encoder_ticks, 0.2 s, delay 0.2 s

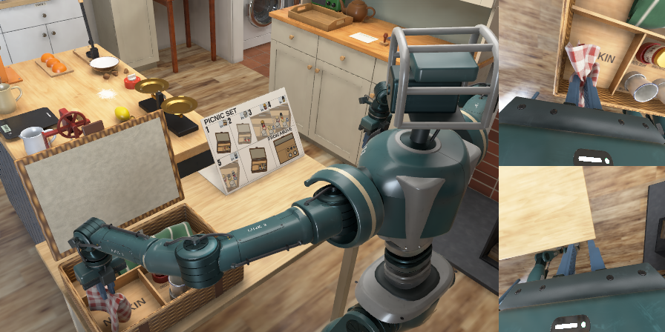R joints 81 79 -83 127 84 -86 48, 364 -318 233, 9 1 -100, 1 -100 -1, 24. L joints 75 80 -89 60 95 -76 -18, 392 652 160, 1 0 -100, 5 -100 0, 10. Torso joints 458. Base. Camera -393 827 1102, 63 -50 -60, -62 -78 1
2965,2944,1108,3492,3001,1072,2592,24,2902,2956,1035,2728,3128,1181,1844,10,458,0,0,2048

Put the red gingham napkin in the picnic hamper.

2965,2943,1108,3491,3001,1072,2592,24,2886,2944,1029,2715,3121,1205,1839,5,458,0,0,2048
